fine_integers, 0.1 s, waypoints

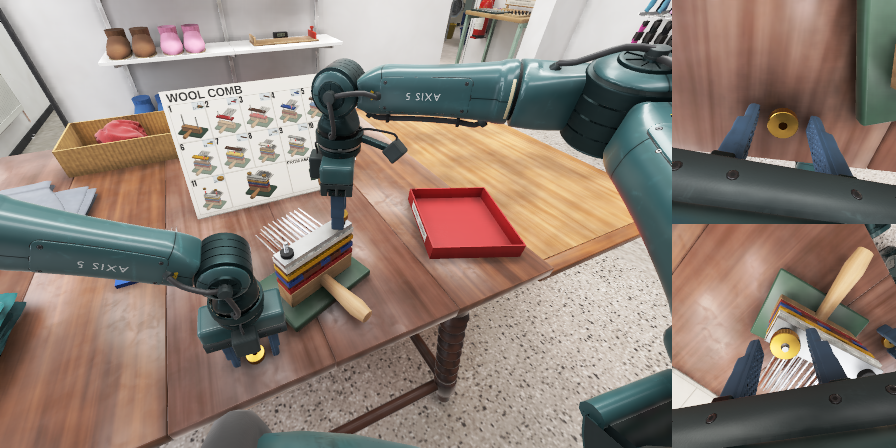R 509 -144 155, 0 0 -100, -93 36 0, 46. L 370 36 14, 0 0 -100, 4 -100 0, 51. Base. Camera 110 -23 488, 73 -21 -65, -28 -96 0
50905,-14424,15506,17711,-25924,2,4642,37025,3635,1362,-31402,-571,30,5086,0,0,0

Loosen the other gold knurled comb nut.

50877,-14522,15206,17717,-25934,-9,642,36941,3650,1433,-31407,-588,16,5086,-48,31,1
